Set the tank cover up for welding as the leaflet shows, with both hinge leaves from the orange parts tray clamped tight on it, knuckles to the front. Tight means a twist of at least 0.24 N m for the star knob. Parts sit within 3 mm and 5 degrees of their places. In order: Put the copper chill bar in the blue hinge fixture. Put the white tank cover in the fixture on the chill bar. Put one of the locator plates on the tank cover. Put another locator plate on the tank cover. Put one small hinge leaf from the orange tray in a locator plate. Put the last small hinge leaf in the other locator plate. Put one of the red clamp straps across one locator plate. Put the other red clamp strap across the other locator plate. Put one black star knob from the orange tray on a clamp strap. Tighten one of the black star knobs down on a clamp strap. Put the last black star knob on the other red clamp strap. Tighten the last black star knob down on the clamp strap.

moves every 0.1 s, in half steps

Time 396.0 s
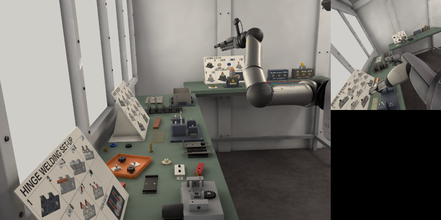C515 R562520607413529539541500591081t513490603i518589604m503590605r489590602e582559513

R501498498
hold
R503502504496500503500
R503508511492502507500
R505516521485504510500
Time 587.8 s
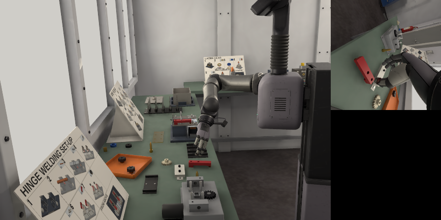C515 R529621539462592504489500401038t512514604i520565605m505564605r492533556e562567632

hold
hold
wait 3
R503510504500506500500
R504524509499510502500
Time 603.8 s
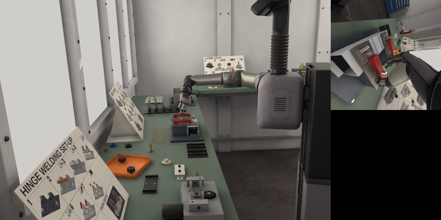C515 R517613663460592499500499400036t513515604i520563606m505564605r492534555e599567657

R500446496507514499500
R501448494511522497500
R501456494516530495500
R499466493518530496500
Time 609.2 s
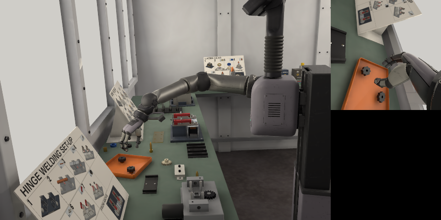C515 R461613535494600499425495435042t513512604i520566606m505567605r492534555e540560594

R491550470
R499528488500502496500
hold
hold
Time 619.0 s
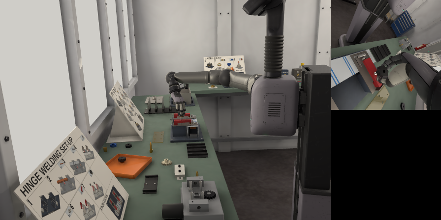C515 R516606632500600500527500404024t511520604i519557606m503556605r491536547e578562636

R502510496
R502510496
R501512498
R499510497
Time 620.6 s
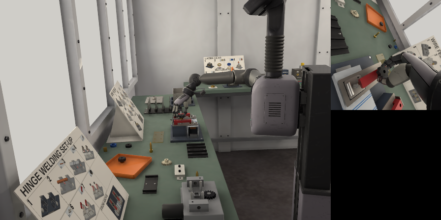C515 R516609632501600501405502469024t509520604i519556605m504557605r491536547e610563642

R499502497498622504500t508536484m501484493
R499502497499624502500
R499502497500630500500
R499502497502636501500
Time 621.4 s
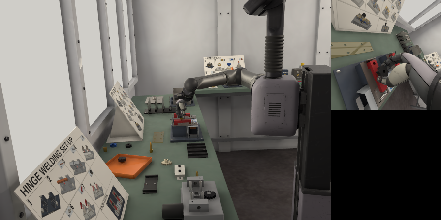C515 R516609632500600499461501592024t509520604i519557605m505557605r491536547e596562641

R500502496503640499500t509536484e385484470
R500502496501638498500e396460462
R500502496501638498500e404448455
R500500496503614499500e427452458
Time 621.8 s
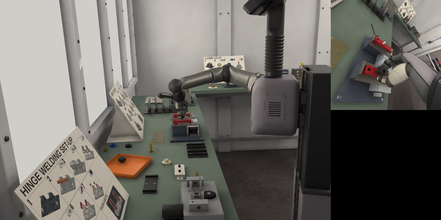C515 R516609632499600499550501587024t511520604i519557605m505557605r491536547e577556635

R500500496503570499500
hold
hold
hold
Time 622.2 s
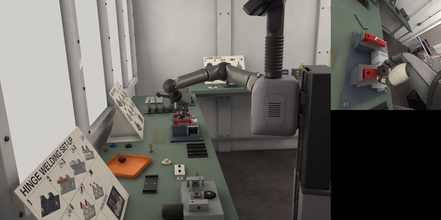C515 R516609632499600500567500574024t512520604i519557605m505557605r491536547e572553632

hold
R497500496500498500500t504519494i499489497m500491497
R497500496500494500500t499500500i500499500m500499500e499488497
R497500496500480500500t500499500i500501500m500501500e504476497
R497500496500460500500t500497500i499502500m500502500e514462499
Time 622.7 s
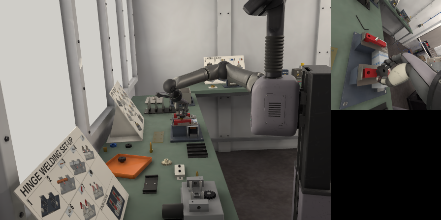C515 R516609632500600500565500576027t512519604i520559606m505558605r491536547e572551632

R499500497500426500500t500497500i499503500m500503500e536454506
R499500497498398499500t500493500i500507500m500507500r500499502
R501500498498378499500t501495500i501507499m501508499r500499504
R501498498500372500500i501504499m501505499r500500505
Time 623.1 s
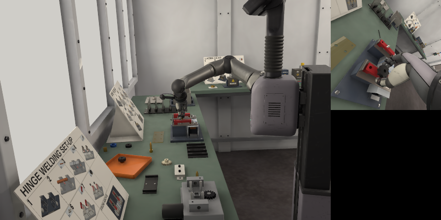C515 R516609632500600499515501599040t512513604i519566606m505565605r491535548e581545634

R502498496500370500500i501500500m501501500r501499505e611532539
R500498496500370500500r501499504
R500498496500370500500t500501500r500499504
R502498496501370503500m500499500
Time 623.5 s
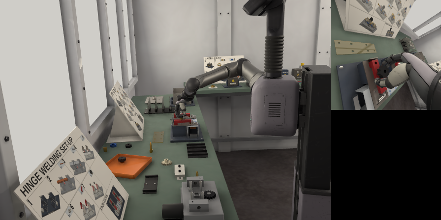C515 R516609632501600499440501580041t513512604i520566606m506566605r492534554e600551640

R501498498501372503500
R501498498501374503500
R500496500501378503500
R498496499499382502500
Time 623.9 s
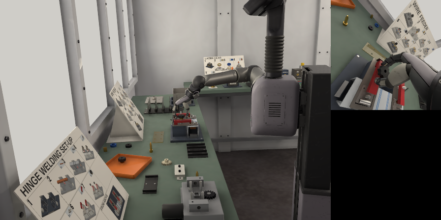C515 R517609632501600500401501516040t513513604i520566606m506566605r491534556e613560641

R497496501499384502500
R497498501499384502500
R498498499501380503500
R499496497501374503500
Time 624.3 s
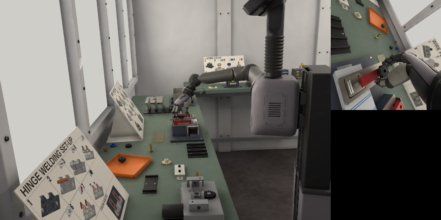C515 R517609632502600500414501448040t513513604i520566606m506566605r491534556e608557641

R497496496499370502500e398476491
R497496496497368501500
R498498495497368501500t500505500i500494499m500495500
R498498495497368501500
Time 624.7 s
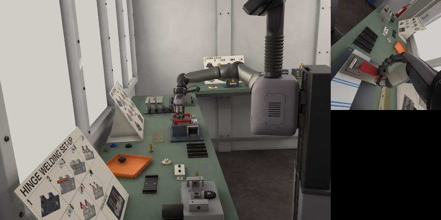C515 R516609633501600501476501403038t513514604i520564605m506565605r491534556e589553639

R498496495499390502500i500495500m500495500
R500498496500434500500t500503500i500496500m500495500
Rt500499500i500496500m500495500
R503498499500496500500i500495500m500495500
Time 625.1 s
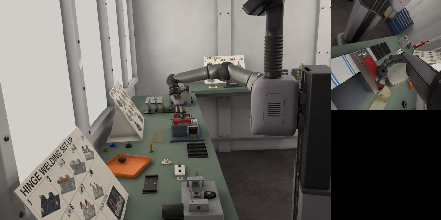C515 R516609632500600500524500403029t513517604i520559605m506558605r491534556e577553634

R503498499500514500500i500501500m500498500
R503498499500536500500t501513498i499495499m499495498r500500499
R502498501502566501500t502527492i498488496m499489495r500500497e559506525
R503498499502596501500t504537485i497482494m499483492
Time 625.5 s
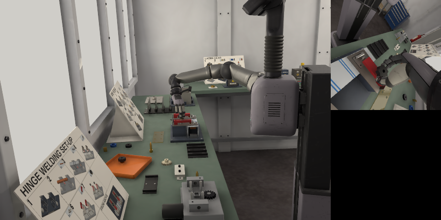C515 R516609632500600500506500400026t512519604i520557605m505557605r491534554e581553636

R501498498500620500500
R502498496500634500500i498481494m499482492r500500498
R502498496500636500500t506534486i498480493r500500498
R502498496499630502500r500500498
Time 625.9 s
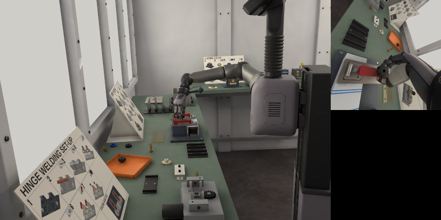C515 R516609632501600501436502423024t510520604i521557605m503556605r491534552e601555641

R502498496499624502500m501482492r500500498
R500498496499620502500
R501498494501616503500t507534485r500501498
R501498494501616503500
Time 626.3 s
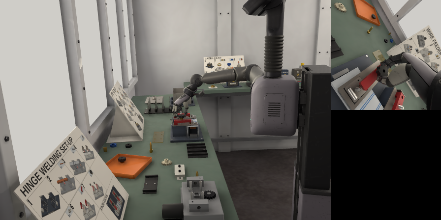C515 R516609633502600500403502478024t510520604i520557605m505556605r491534550e612559641

R501498494501618503500e493498501
R501498494501622503500t508534485r500501498
R499498493501630503500
R498498495502636501500
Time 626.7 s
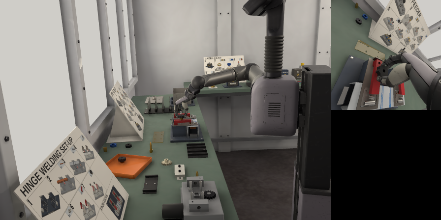C515 R516609633501600499417501556024t510520604i521557605m505556605r491536547e608555641

R498498495502638501500
R498498495503638499500e378442468
R498498495503638499500
R498498495503638499500
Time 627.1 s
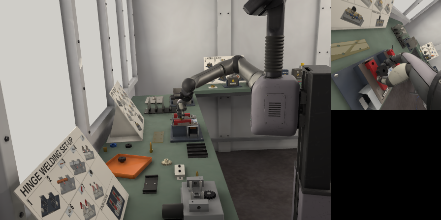C515 R517609633500600498485502599024t511520604i521557605m505556605r491536547e588545637

R498498495503638499500t509535485
R497498494503618499500
R496498495503574499500
hold
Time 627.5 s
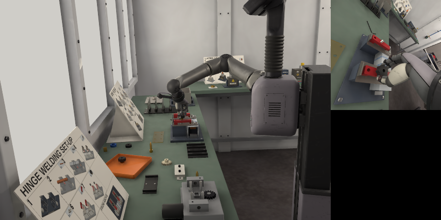C515 R517609632500600500553500585024t512520604i521557605m505556605r491536547e574543630

hold
R495498497500502500500
hold
hold
R495498497500498500500t504521494i498489497m499490496
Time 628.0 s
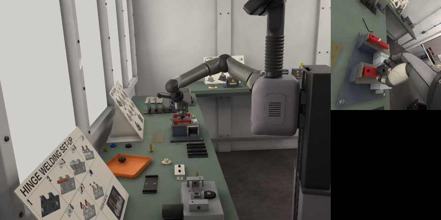C515 R517609632500600500556500583024t512520604i521557605m505556605r491536547e573543629

R495498497500494500500t500502500i500499500m500499500
R495498497500480500500t500499500i500501500m500501500
R496498498500460500500t500497500i500502500m501502500
R496498498500426500500t501496500i500503500m501503500
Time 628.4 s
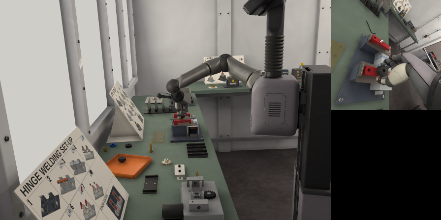C515 R516609632500600500547500588029t512518604i521560606m505559606r491536547e574542630

R498498499500396500500t501493500i500506500m501506500r500499502
R499498497500376500500i500507500m500507500r500499504
R502498496502370501500t500497500i499503500m500505499r500499504
R503498495502368501500m500502500r500499505e614548541
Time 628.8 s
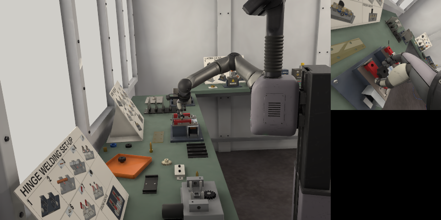C515 R516609632500600499491501600041t512512604i521566606m506565606r491535550e588542636

R501498494500370500500t500501500r500499505
R500498496500370500500m500499500
R501498498500370500500
R501500498501374503500
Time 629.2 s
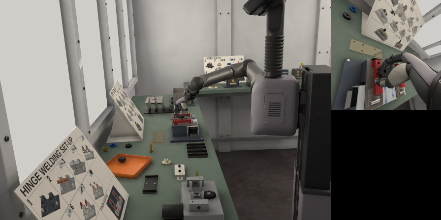C515 R516609632501600499417502556040t512513604i520565606m506566605r491534555e607553641

R500500500501380503500
R498498499501384503500
R498496499501386503500
R500498500499384502500
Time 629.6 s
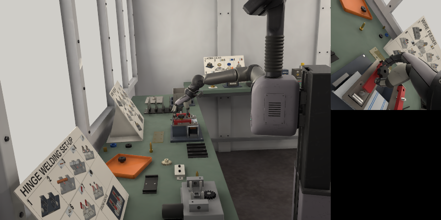C515 R516609632501600500401501487040t513513604i520565606m506566605r491534555e612558641

R500498500499382502500
R498498499499380502500
R496496495499376502500e409476492
R497496494499372502500
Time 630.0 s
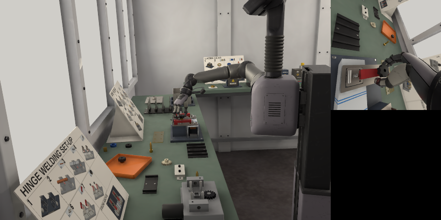C515 R517609633502600501433502425040t512513604i520565606m506566605r491534555e601553641

R498496495499368502500
R498496495497368501500t500505500i500494500m500495500
R498498495497368501500
R498498495497382501500i500494500m500495500
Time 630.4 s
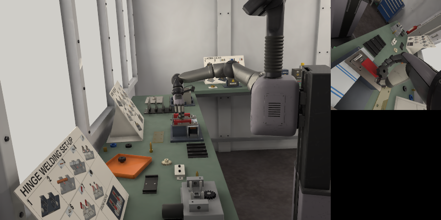C515 R516609632500600500507500400033t513516604i520561606m506562605r491534555e581551636

R499498497500422500500t500504500i500494500m500495500
R501498498500466500500t500499500i500494500m500495500
Ri500499499m500495500
R503498499502510501500m500495500
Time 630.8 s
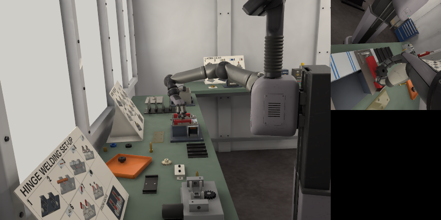C515 R516609632500600499539499408029t513516605i520558606m506557605r491534555e573552632

R502498501503532499500t500510498i499492498m500496498
R502498501503558499500t502524494i499485497m499490496r500501498
R502498501500592500500t504536486i498480493m499484492r500500497e579502534
R503498499500618500500t505536485i497479492m499483492
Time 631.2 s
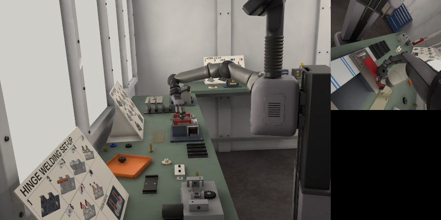C515 R516609632500600501518500402025t511519604i521557606m505556605r491534554e580551635

R503498499500634500500t506536485i496478492m499482492r500500498
R503498499500638500500r500500498
R504500497499638502500t508535485r500500498e621526520
R504500497499634502500r500500498
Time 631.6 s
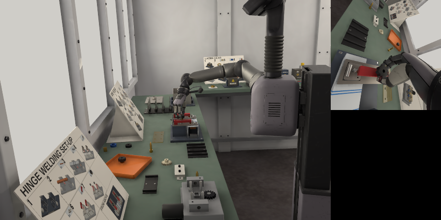C515 R516609632502600501435502424024t510520604i520556606m504556605r491534551e600553641

R502500496499626502500
R503500495499618502500t508535485i497477491r500501498
R501500494500614504500
R501500494500614504500
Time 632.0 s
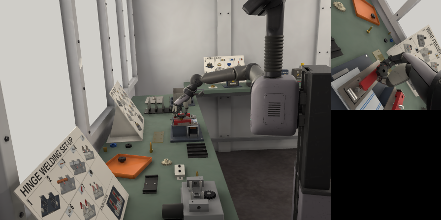C515 R516609633502600500401502487023t509520604i523555606m505556605r491535549e612557641

R502498492501616503500t510535484r500501498
R502498492501622503500
R500498491501628503500
R499498493501634503500t512535484i492478490r500501500
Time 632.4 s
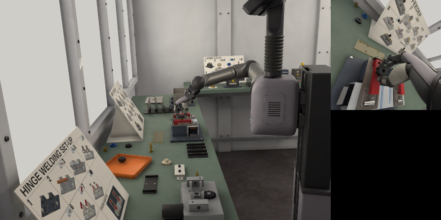C515 R516609633501600499417501556023t509520604i524555605m505556605r491536547e607551641

R499498493502636501500
R499498493502638501500
R497498494502638501500t505536484i502476491m501485493
R495498493504638502500t500535484
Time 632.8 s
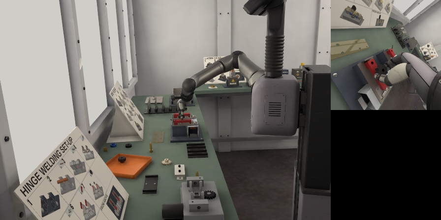C515 R517609633501600499485501599022t520520604i515557605m503552604r491536547e587539634

R492498493504628502500e399492455
R492498493502588501500t498535485m501488494e436502470
R491498495e469506486
Rt500535485m500485493
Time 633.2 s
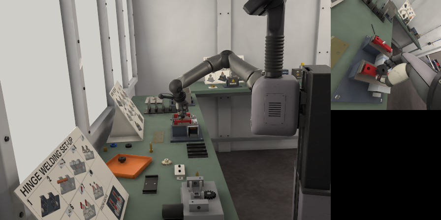C515 R517609632500600500542500591024t515520604i518558606m505554605r491536547e575538628

R493498496502504501500
hold
hold
R495498497499498502500t501525492i499482495m501488495
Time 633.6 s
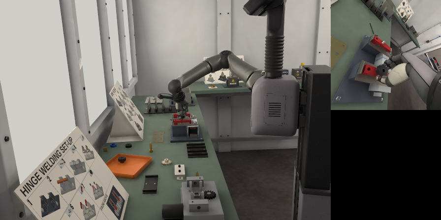C515 R517609632500600500543500590024t513520604i518558606m503555605r491536547e574538628

R495498497499494502500t500508499i500495499m501496499
R495498497499478502500t500499500i500501500m500501500
R495500497500460500500t500498500i500502500m500502500
R495500497500428500500t501497499i499503499m500503499e550500525
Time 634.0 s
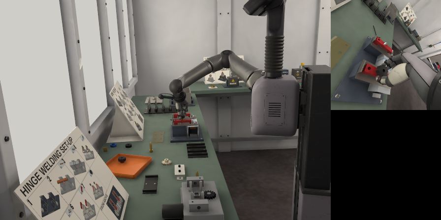C515 R516609632500600500533500594028t513518604i518560606m503557606r491536547e576537629

R496500498499400502500t501496499i500503499m500504499
R499498497499380502500t500494500i501508499m501508499r500499504
R500498496499374502500i502505500m501508500
R503498495502372501500t499498501i502502500m502505500r500499504e616554542
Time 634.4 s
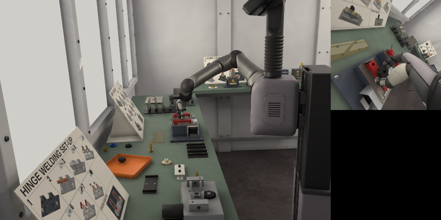C515 R516609632500600499469501595041t513513604i519567605m504565605r491536550e591540635

R501498494502374501500i501499500m501501500r500499504
R500498496502374501500m501499500r500499504
R499498497500374500500
R501498498499378502500
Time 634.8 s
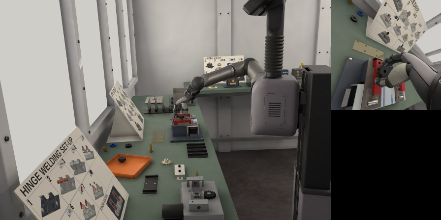C515 R516609632501600499416501555041t513512605i520566605m505566605r491534554e608551640

R501500498501384503500
R498498499501388503500
R498498499501388503500
R497498501500386500500
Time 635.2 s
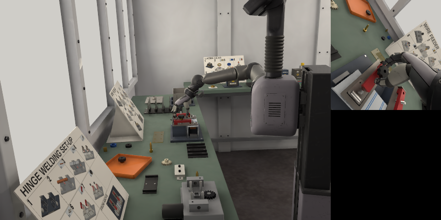C515 R516609632501600500402501480041t513512605i520566605m505566605r491534555e612556641

R498498499499382502500
R497496496499376502500
R498496495498372504500
R497496494498370504500e391490482
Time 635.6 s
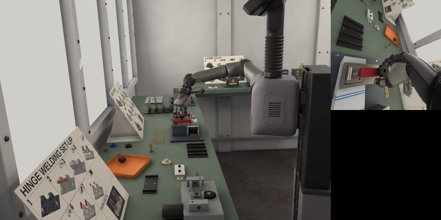C515 R517609633502600501441502420041t513512605i520566605m505566605r491534555e599551640

R498496495496372503500
R498498495497372501500t500505500i500495500m500495500
R500498496500372500500
R500498496500394500500t500505500i500495500m500495500
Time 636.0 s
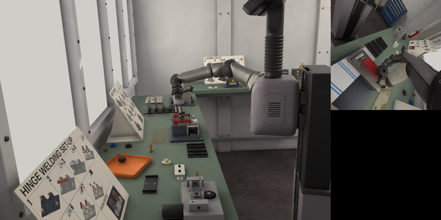C515 R516609632500600500514500401034t513516605i520562605m505562605r491534555e579550635

R500498496500436500500t500505500i500495500m500495500
Rt500500499i500495500m500495500
R503498499503496499500i500495500m500495500
R503498499503514499500t500499500i500501500m500495500
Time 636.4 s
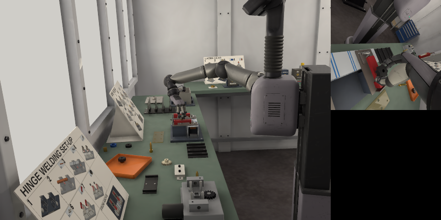C515 R516609632500600500541500409029t513516604i520558606m505557605r491534555e572551632

R503498499501536498500t500506499i500497499m500498499
R502498501500566500500t502521495i499490497m500493496r500500499
R502498501500598500500t504533488i498484495m499486493r500500498e587502536
R503498499502622501500t505536485i498481494m499483492
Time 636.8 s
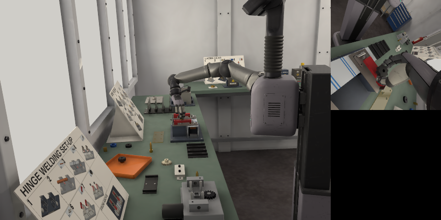C515 R516609632501600501508501400025t512519604i520558605m505556604r491534554e580550635

R504498497500634500500i497480493m499482492r500500498
R504498497499636502500r500500498
R504498497499636502500t507534485r500500498
R502498496499630502500r500500498
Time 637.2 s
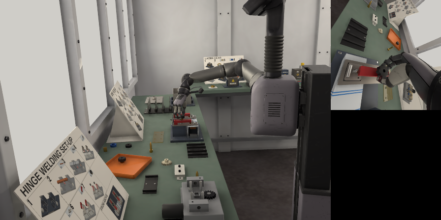C515 R516609633502600501433502426024t511520604i519558605m502556604r491534551e601551640

R500498496499622502500
R501498494501612503500i498479493r500501498
R501498494501608503500e540522501
R501498494500606504500
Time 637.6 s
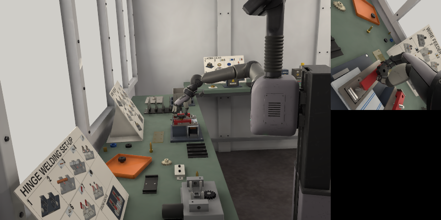C515 R516609633502600500401502487024t512520604i519558605m502555604r491535549e612554641

R501498494501608503500r500501498
R499498493501614503500e466462495
R498498495502620501500
R498498495502628501500
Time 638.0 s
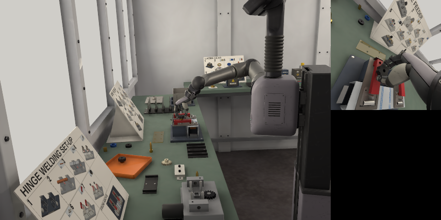C515 R516610633501600499414501552024t512520604i519558605m502555604r491536547e608550640

R498498495502634501500
R498498495502638501500e377436459
R498498495504638502500
R497498496503638499500
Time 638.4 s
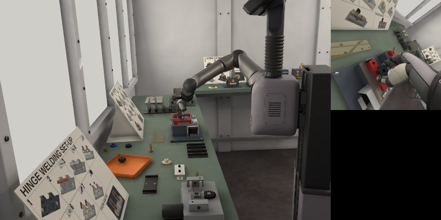C515 R517610633500600499479501598024t512520604i519557605m502555604r491536547e588538634

R496498495503632499500e396492453
R496498495503596499500
R496498495503552499500
hold
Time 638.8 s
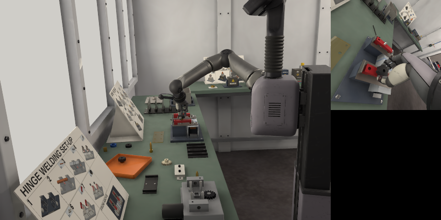C515 R516610632500600500539500592024t512520604i519557605m502555604r491536547e575537628

R497498496
hold
Rt504528490i499483494m502486494
R497498496500498500500t501511497i499493498m501495498
R497498496500494500500t500499500i500501500m499500500
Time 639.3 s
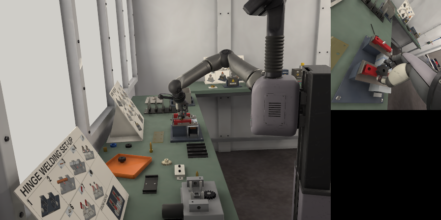C515 R517610632500600500541500591025t512519604i519558605m503556605r491536547e574537627

R495498497500480500500t500498500i499502500m499502500
R497498496500462500500t500497500i500503500m499502500
R499498497499430502500t500496500i500503500m500503500e550500525
R501498498500398500500t500494500i500507500m501508500r500499503
